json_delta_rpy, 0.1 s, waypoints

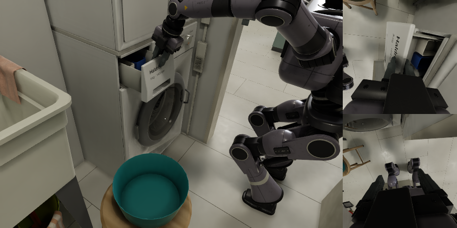R 341 0 938, 0 0 -100, 0 -100 0, 94. L 521 434 838, 34 0 -94, 94 0 34, 24. Camera 80 1076 1218, 38 -68 -63, -83 -55 8

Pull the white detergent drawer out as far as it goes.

{"left": {"position": {"x": -9.3, "y": -0.1, "z": -1.0}, "rotation": {"roll": -0.2, "pitch": -0.2, "yaw": -0.1}, "grip": 0.21}}
